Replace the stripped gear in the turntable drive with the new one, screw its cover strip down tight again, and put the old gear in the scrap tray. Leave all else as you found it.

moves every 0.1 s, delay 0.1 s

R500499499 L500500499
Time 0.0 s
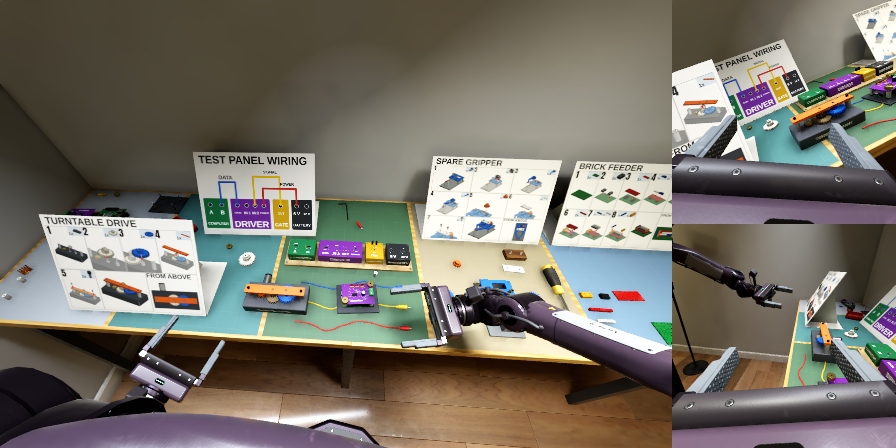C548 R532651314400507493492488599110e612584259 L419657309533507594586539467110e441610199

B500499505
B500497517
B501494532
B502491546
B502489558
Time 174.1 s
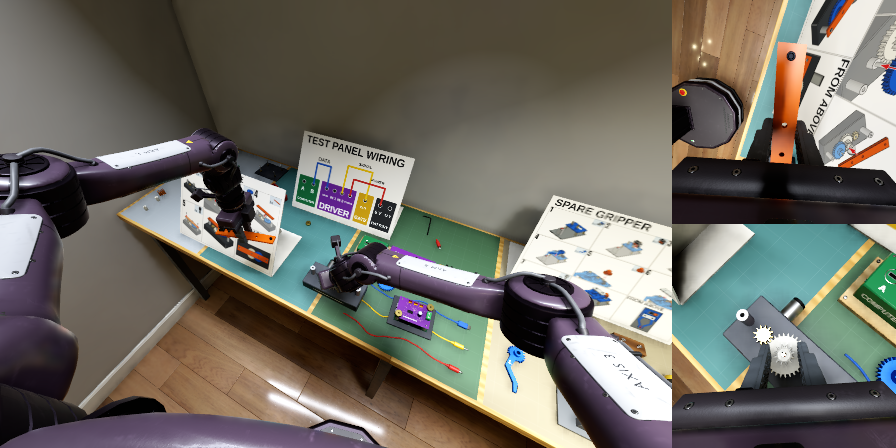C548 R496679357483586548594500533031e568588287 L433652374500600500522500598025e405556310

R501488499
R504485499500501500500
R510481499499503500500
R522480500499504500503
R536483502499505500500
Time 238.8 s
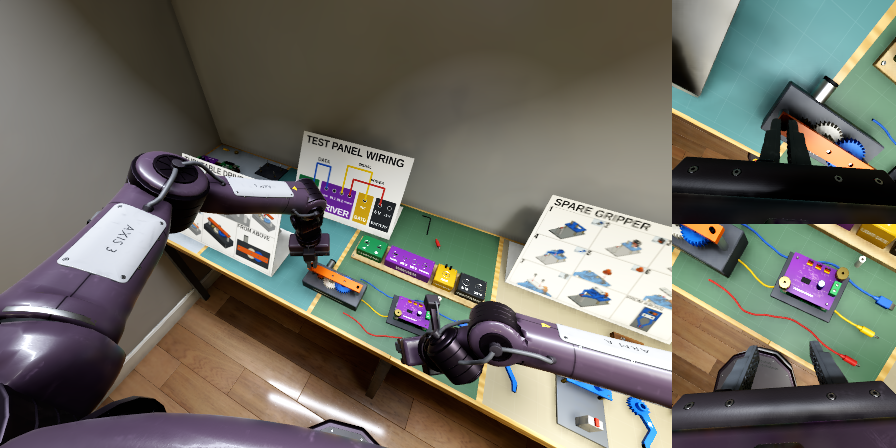C548 R543667303495593537599501512060e616577255 L480677365500600500600500491007e438563321

L500500499501551500500e502503500
L500500499501551500500e502503500
L500500499500551500500e504501500
L500500499500551500500e504502500
L500500499500551500500e504501500
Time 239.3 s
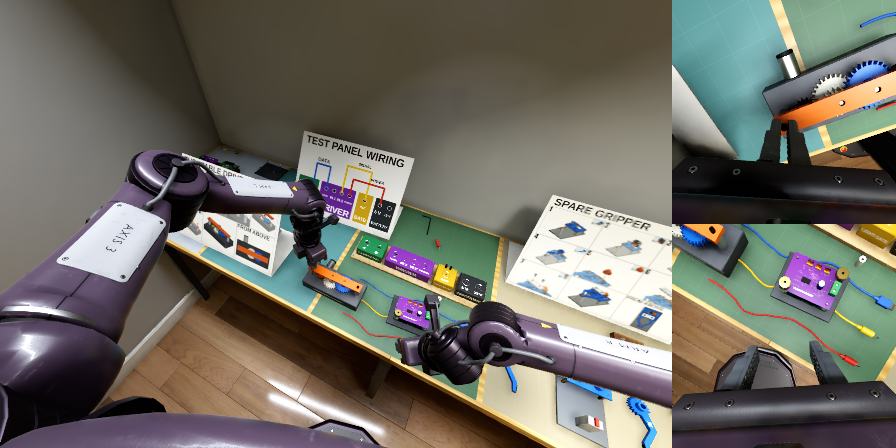C548 R543667303495593537599501512060e616578255 L480677365500600501547501412007e438562321

L500500499500551500500e503503500
L500500499500552500500e503504500
L500500499500551499500
L500500499500551500500
L500500499500551500500
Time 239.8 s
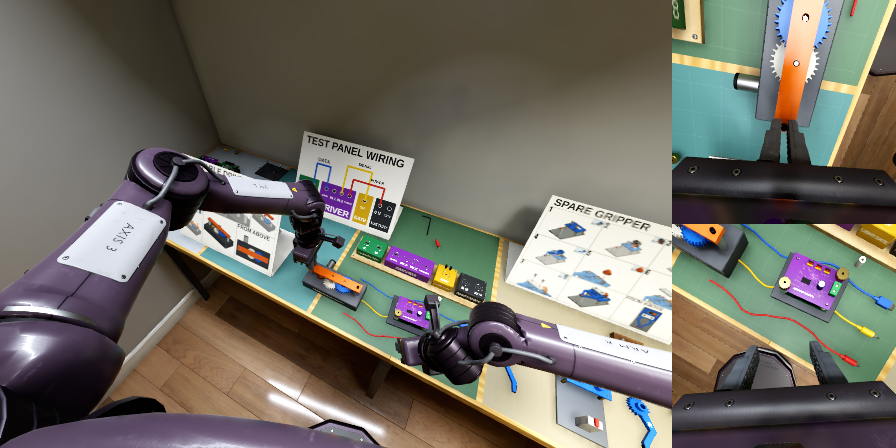C548 R543667303495593537599501512060e616578255 L480677365501600501452501412007e438561321

L500500499500548500510
L500500499500529500507
L500500499500510500500
hold
L499499499500496500500
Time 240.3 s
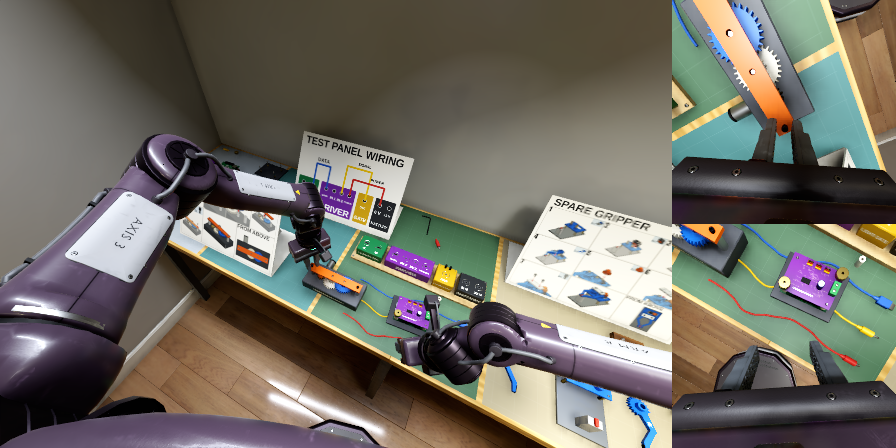C548 R543667303495593537599501512060e616578255 L480677365501600500412501452017e442557321

L499498499500477500500
L499498499500457500500
L499499499500449500500
L499500499500448500500
L499500498500448500500
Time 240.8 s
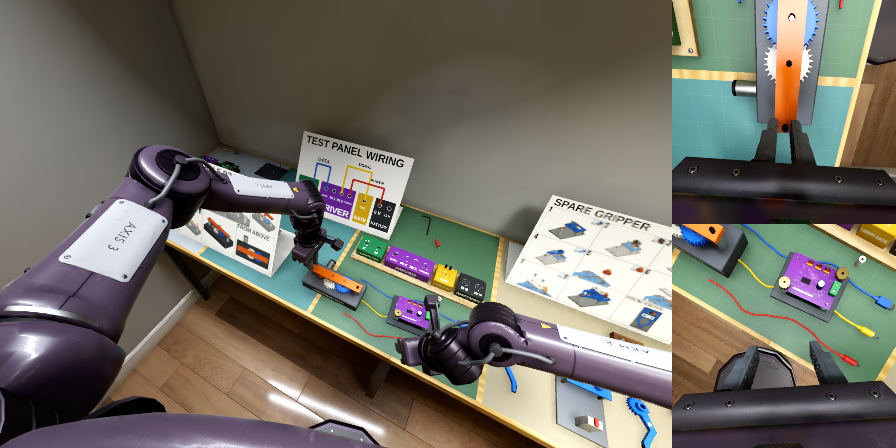C548 R543667303495593537599501512060e616578255 L480677365501600500458500409014e439561321

L499499498500448500500
L499499499500447500500
L499499499500448500500
L499499499500448500500
L500500498500448500500
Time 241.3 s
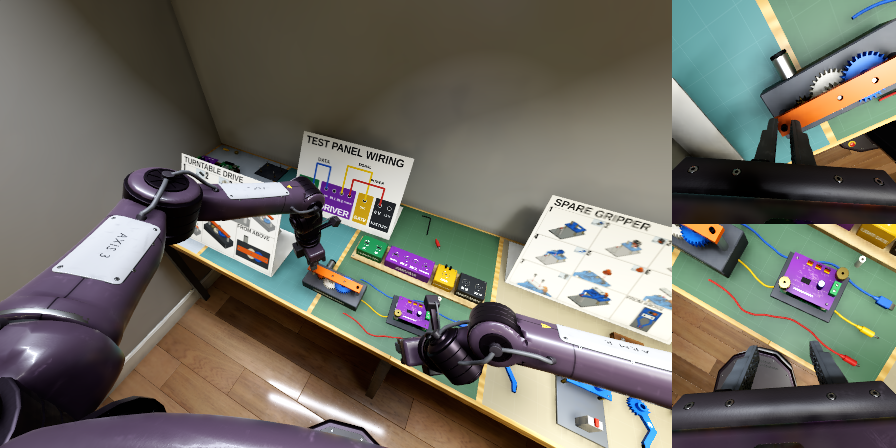C548 R543667303495593537599501512060e616578255 L480677365500600500555500416014e434568319

L500500498500448500500
L499499499500448500500
L499499499500448500500
L499499499500448500500
L500499499500448500500
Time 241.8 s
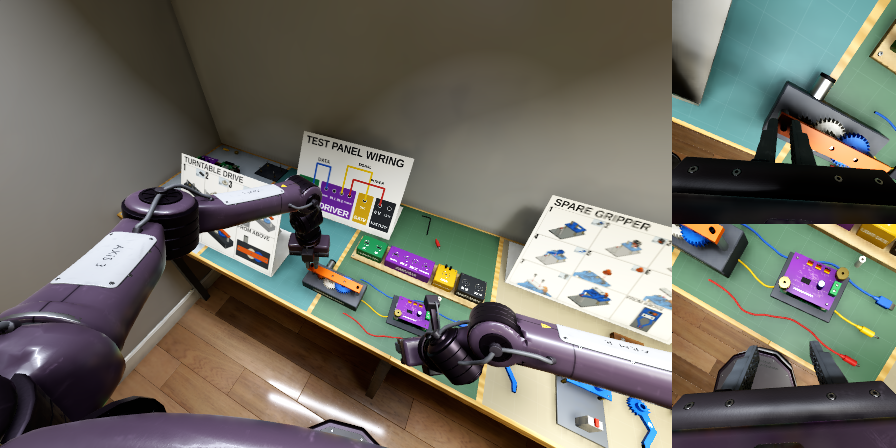C548 R543667303495593537599501512060e616578255 L480677365500600500600500502014e432575317

L500499498500448500500
L500499498500448500500
L499499499500448500500
L499500499500448500500
L500500499500448500500
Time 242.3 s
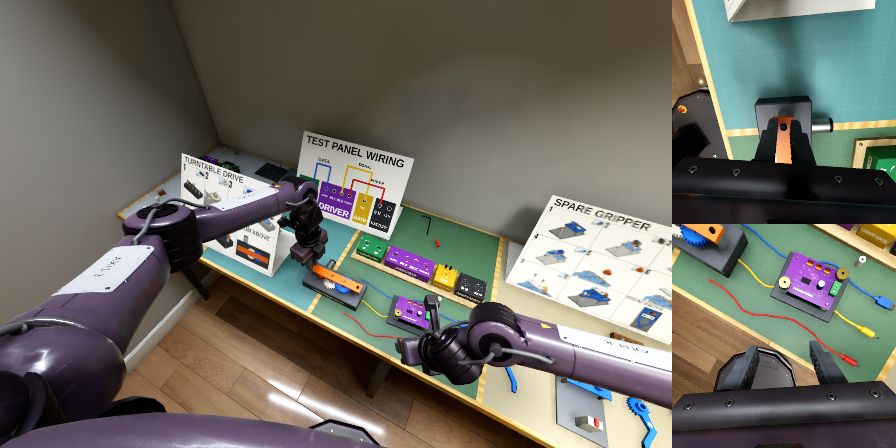C548 R543667303495593537599501512060e616578255 L479677365500600500552500585014e431581315

L500499498500448500500
L500499498500448500500
L500499498500448500500
L500499499500448500500e504505498
L499499499500448500500
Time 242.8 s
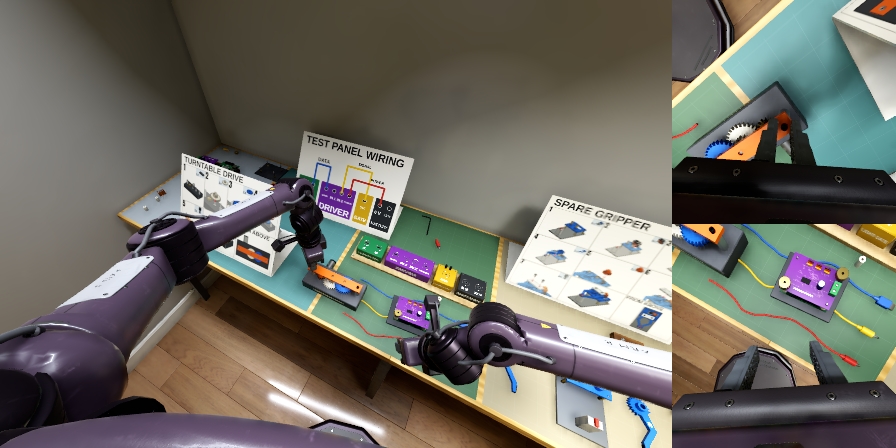C548 R543667303495593537599501512060e616577255 L480677365500600500456500590014e432586312

L499499499500451500500
L500499498500470500500
hold
L499499499500499499500
L499500499500500499486
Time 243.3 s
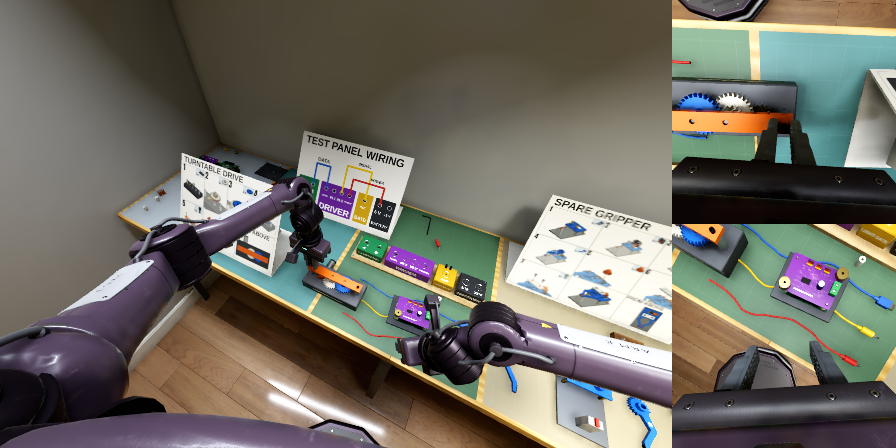C548 R543667303495593537599501512060e616577255 L480676365500600500414500552014e432589311

L499500499500500500500
hold
hold
hold
hold
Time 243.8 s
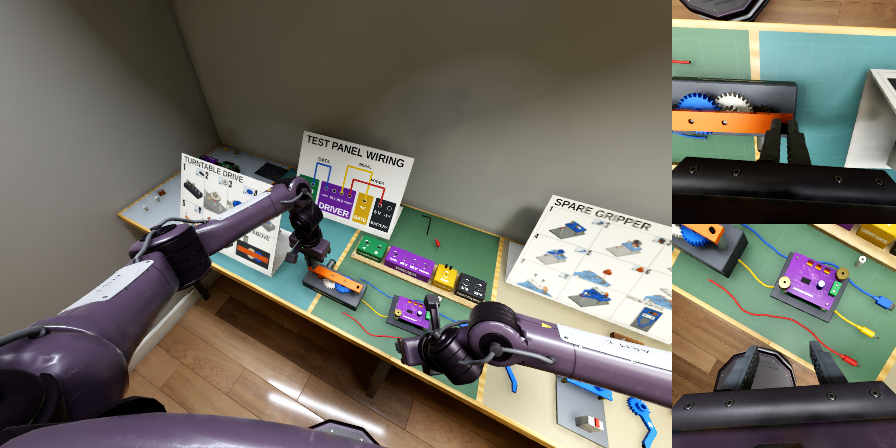C548 R543667303495593537599501512060e616577255 L480677365500600500414500551007e432589311

hold
hold
L500498498500522500500
L500499498500545500500
L500499498501552500500
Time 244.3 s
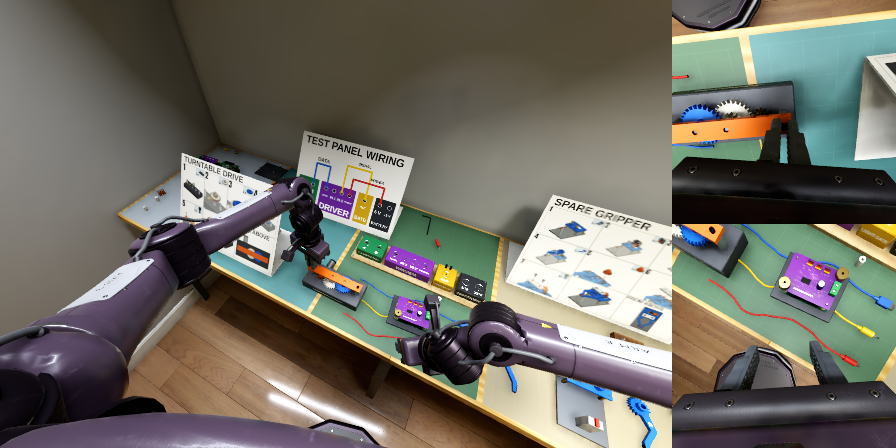C548 R543667303495593537599501512060e616577255 L480677365500600500429500570007e432588311

L499498499501552500500
L499498499500552500500
L499499499500552500500
L499498499500552500500
L499498499501552500500
